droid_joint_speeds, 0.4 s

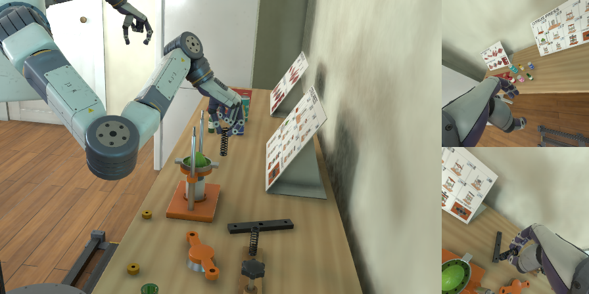R joints 31 54 -22 124 32 -104 64, 508 -346 270, 3 0 -100, 85 -53 3, 11, tips 16 33 124, 23 59 125, 6 59 125, -11 42 56, -22 42 51. L joints 102 81 -84 127 75 -78 47, 470 328 383, 0 1 -100, -100 0 0, 52, tips 15 -13 124, 24 -80 125, 7 -80 125, -10 -40 66, -21 -39 60. Torso joints 763. Base. Camera 34 -1243 636, 43 82 -38, 90 -44 7

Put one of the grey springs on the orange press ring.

[1.00, -0.23, -0.89, 0.02, 0.30, -0.42, 0.63, 1.00, -0.002, -0.002, 0.002, 0.000, 0.000, 0.000, 0.000, 0.000, 0.000, 0.000, 0.000, 0.000, 0.000, 0.000, 0.000, 0.01, 0.00, 0.00, 0.00, 0.00, -0.01, 0.00, 0.45, 0.000, 0.000, 0.000, 0.000, 0.000, 0.000, 0.000, 0.000, 0.000, 0.000, 0.000, 0.000, 0.000, 0.000, 0.000, -0.002, 0.000, 0.000, 0.000]
